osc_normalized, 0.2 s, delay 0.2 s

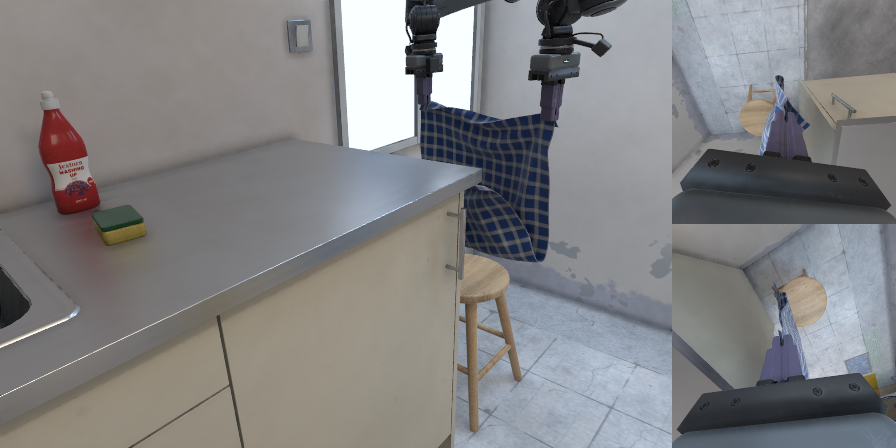R 421 -66 1003, -1 0 -100, -72 -70 1, 3. L 131 227 1008, 0 0 -100, 71 70 0, 2. Base. Camera 289 1319 1203, 27 -89 -38, -96 -26 -7

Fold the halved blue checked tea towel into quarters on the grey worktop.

[0.000, 0.000, 0.000, 0.000, 0.000, 0.000, 0.89, 0.000, 0.000, 0.000, 0.000, 0.000, 0.000, 1.00, 0.014, -0.360, 0.081]
